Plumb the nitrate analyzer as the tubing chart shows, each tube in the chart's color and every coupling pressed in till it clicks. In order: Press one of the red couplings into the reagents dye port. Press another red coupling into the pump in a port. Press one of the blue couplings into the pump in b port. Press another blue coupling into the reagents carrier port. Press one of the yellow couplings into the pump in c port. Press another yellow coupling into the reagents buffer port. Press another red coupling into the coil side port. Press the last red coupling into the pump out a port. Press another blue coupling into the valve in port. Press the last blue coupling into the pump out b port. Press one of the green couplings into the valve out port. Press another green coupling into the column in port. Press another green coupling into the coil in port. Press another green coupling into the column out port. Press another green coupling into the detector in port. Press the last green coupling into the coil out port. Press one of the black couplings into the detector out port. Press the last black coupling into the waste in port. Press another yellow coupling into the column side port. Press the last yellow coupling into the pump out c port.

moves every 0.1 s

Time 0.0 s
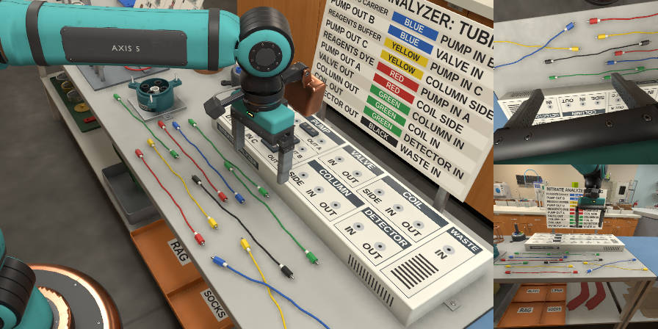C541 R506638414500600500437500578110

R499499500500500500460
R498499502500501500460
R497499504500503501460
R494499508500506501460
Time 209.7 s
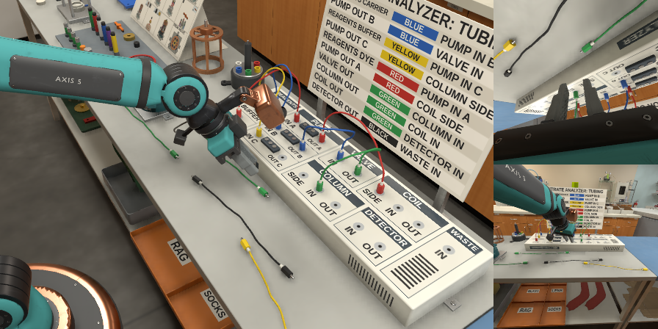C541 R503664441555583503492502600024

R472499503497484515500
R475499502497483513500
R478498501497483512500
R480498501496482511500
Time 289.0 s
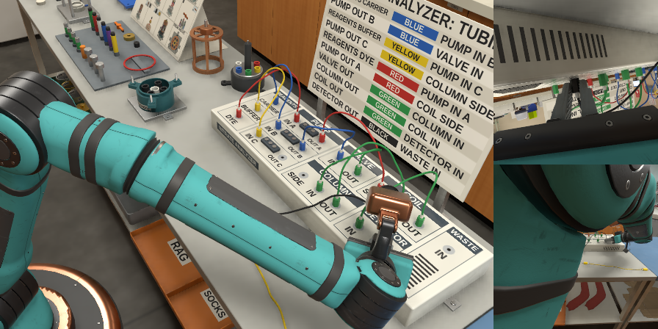C541 R564674399535546582408500539013

hold
hold
R499498500500501500515
R499499500500501500504
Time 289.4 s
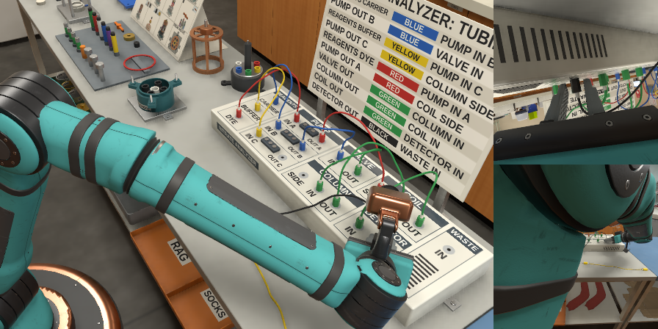C541 R564674399535546582408500540028

hold
hold
hold
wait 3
R497496496
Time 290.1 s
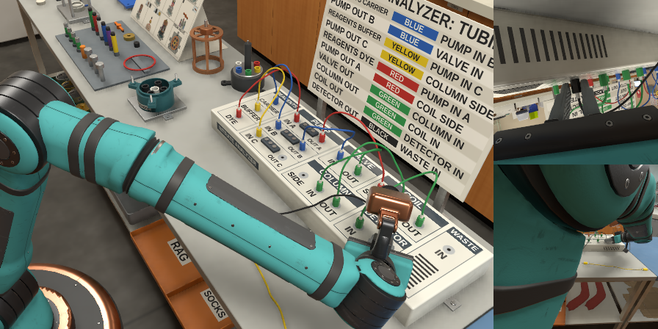C541 R564674399535546581408500540017

R495493491
R492489483
R488485478499500500508
R478482479497504501500
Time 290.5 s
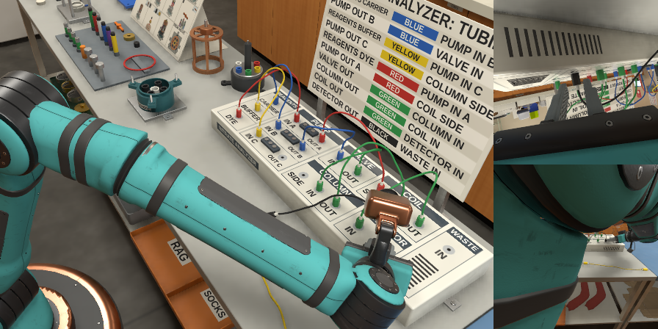C541 R561671392535547581408500540025

R470481485495508503500
R466483492492512504500
R469486497491514505500
R472490503490515506500
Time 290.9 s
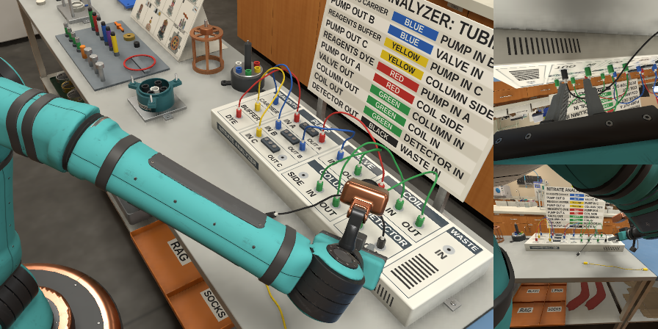C541 R550665390544556570415499553025

R474492506490516506500
R475493507490516506500
R476493507491516506500
R477495509492516507500
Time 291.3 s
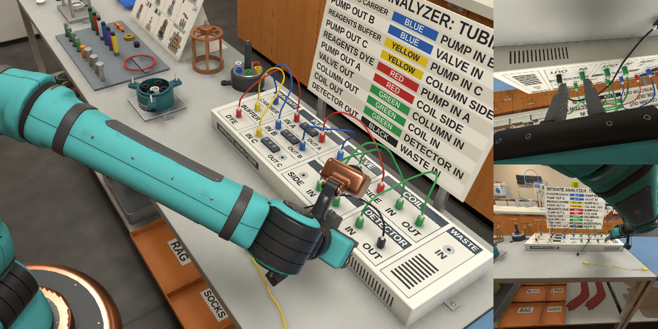C541 R541663392552567554428500569025

R478497511493517508500
R479498512493517508500
R480499513494517508500
R480501513495517508500
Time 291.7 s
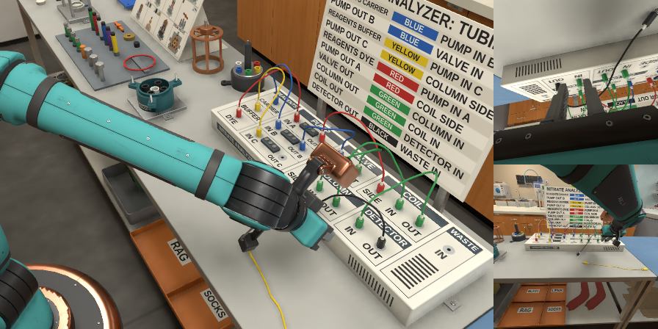C541 R534663397554576537445499583025

R481502513495517508500
R482502513495517508500
R482502513496517509500
R482502513496517509500
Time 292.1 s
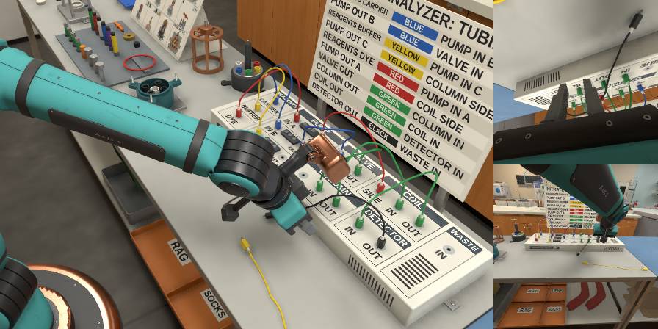C541 R528664402551583521464499593025

R481502513496517509500
R481502514497517509500
R482502514497517509500
R483503514498517509500
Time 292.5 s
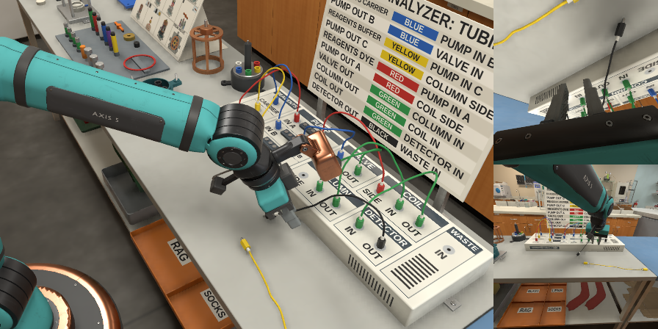C541 R522666407544589507485500599025

R484504515498517510500
R484504517499517510500
R484506520499517510500
R486508522500516510500
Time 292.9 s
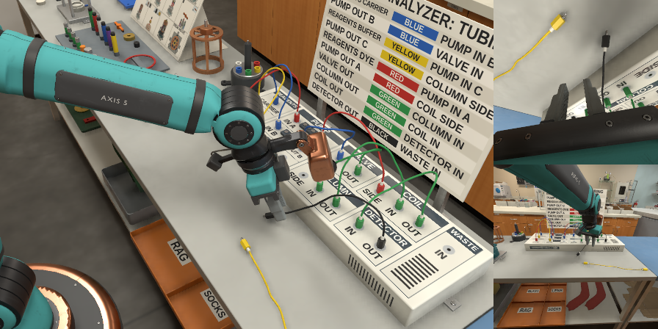C541 R516668414533594497507501600025

R489509523501516510500
R492510524502517510500
R494510525502517510500
R495511525503516509500
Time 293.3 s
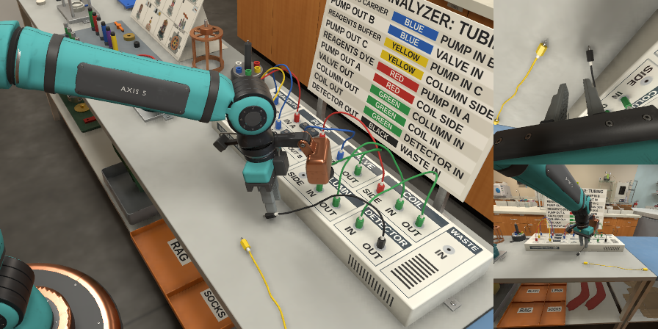C541 R514672423520598493528501596025

R496513524503515509500
R496512522503514508500
R496510519503512507500
R496507514502508505500
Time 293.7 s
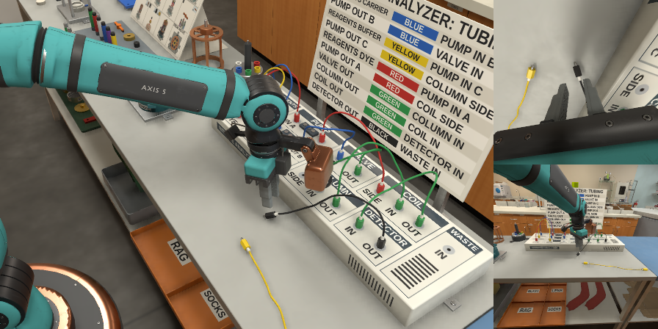C541 R513677430509599495544501590025

R497504509502505503500
R498502505501503501500
hold
hold
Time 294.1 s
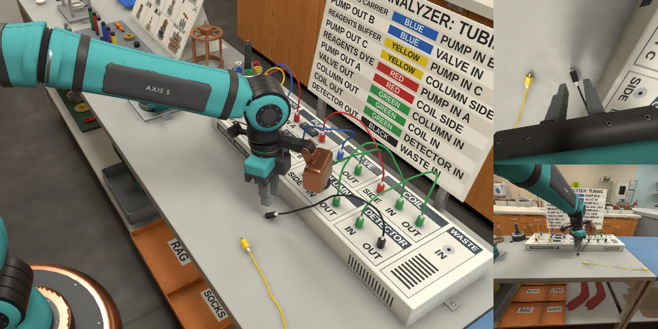C541 R513678432508600495547501588025

hold
R499500500
R499501500500499499500
R499503499499497498500
R499505498498496497500
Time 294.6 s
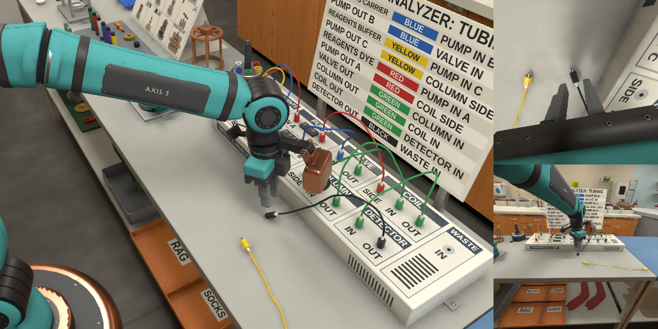C541 R513679432509599495545501589025

R499509498498496496500
R499513498498496495500
R499516498
R500515499499498498500
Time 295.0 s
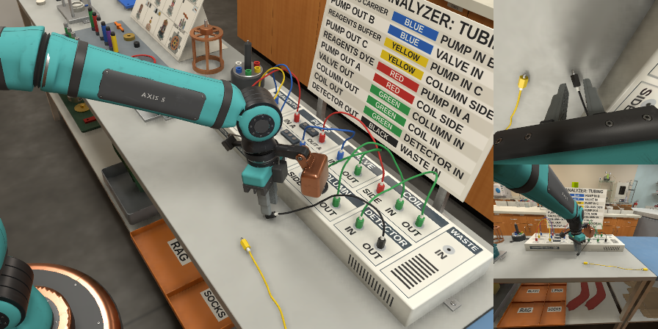C541 R513684431514599493541501591025

R501513499
R501511499
R501508499
R500505500
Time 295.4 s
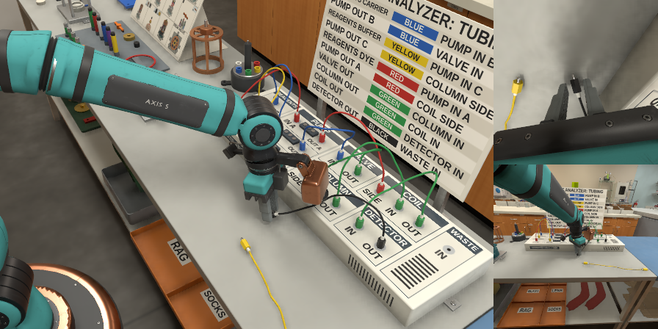C541 R514689431514599493541501591025

R500502500
hold
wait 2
R500498500
R500497499500500500474
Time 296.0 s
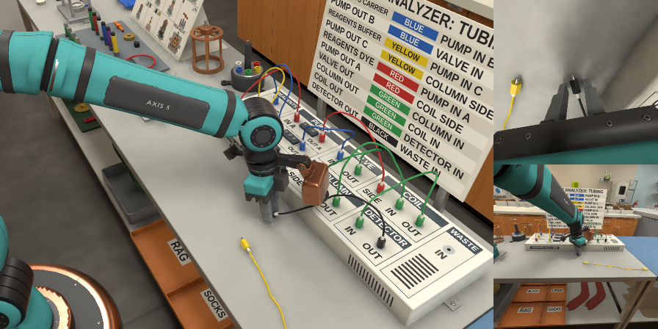C541 R514689431514599493541501591025

hold
hold
hold
hold
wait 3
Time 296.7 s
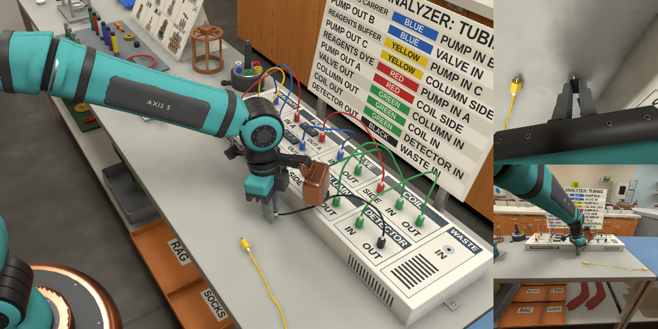C541 R514689430514599493541501591012

R499494499500499499500
R498490497500498498500
R496483493499496497500
R495478490499494497500
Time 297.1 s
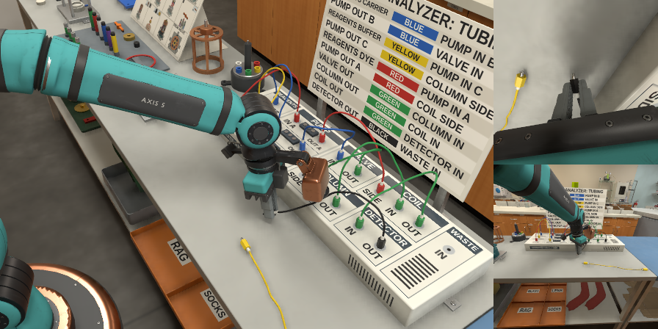C541 R513685429516598493538500593012

R497473483498490495500
R500470477498488493500
R505469472497486491500
R508471470497486490500
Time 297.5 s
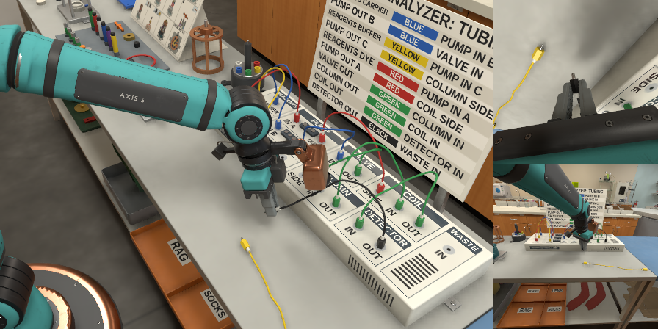C541 R514675420526596494523500597012

R510477472498488490500
R509483474499490492500
R508488480499493494500
R506492486499495496500
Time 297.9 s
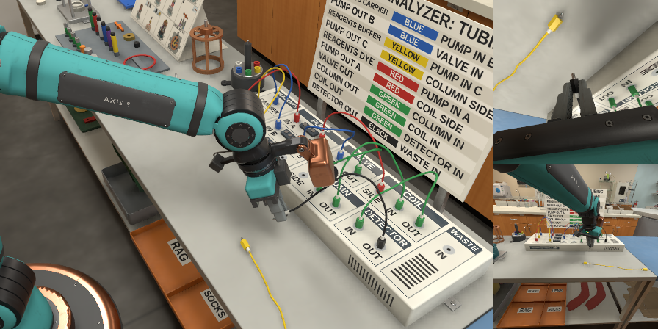C541 R518669411536593496511500599012

R502496492499497497500
hold
hold
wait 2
R500498498500499499500
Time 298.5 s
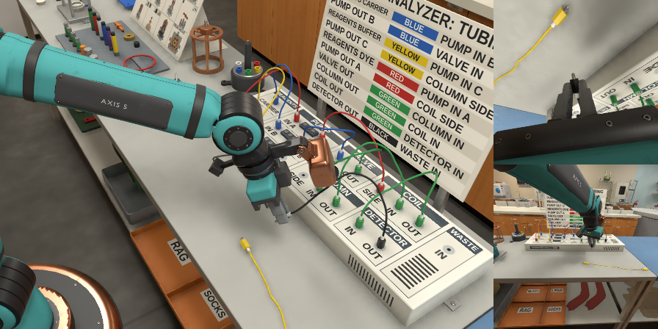C541 R518669410537593496509501600012

R502497496500497498500
R504495492500494496500
R506494489501491494500
R508493485501489492500
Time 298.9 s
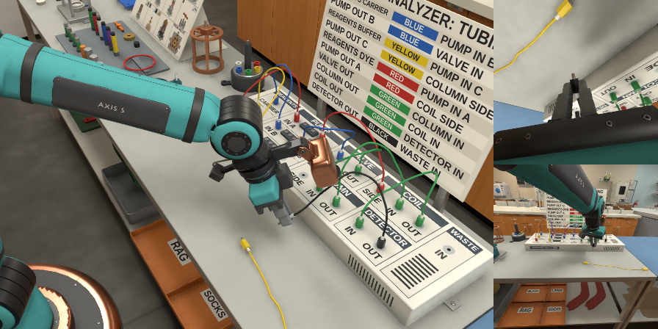C541 R520668407541591499502500600012

R510493483502486490500
R512492481502485490500
R513492479502484489500
R515493479502483490500
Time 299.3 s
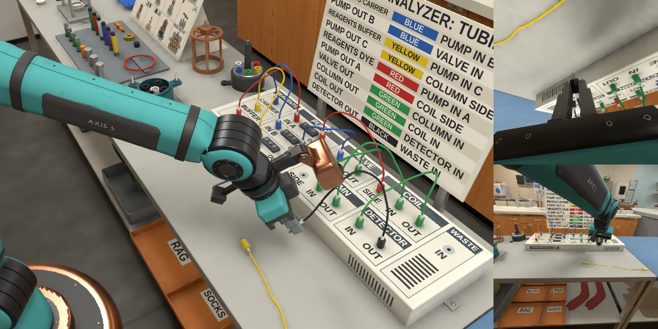C541 R524666401551585510483499599012

R515493478503483490500
R515492479503483490500
R515491479503483490500
R515492479503483491500
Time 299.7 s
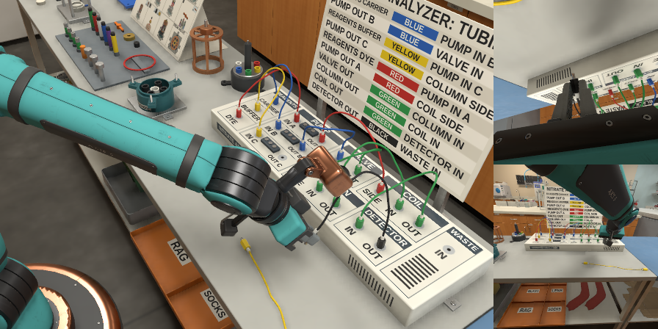C541 R530664393558578525462499593012

R516495479504482491500
R517496479504482492500
R518495480504482492500
R521495481504482492500
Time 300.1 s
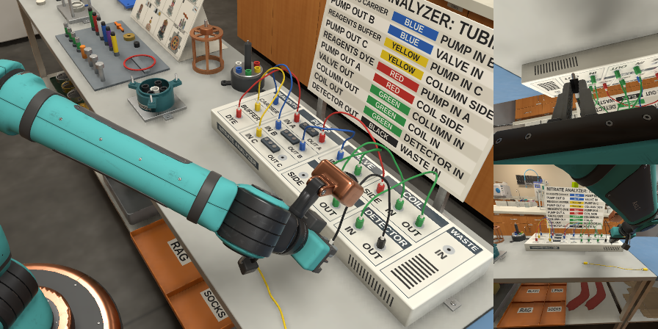C541 R537662385558571541442500582012

R524496483504482493500
R528497485505482494500
R530497488506482494500
R532497491507482495500
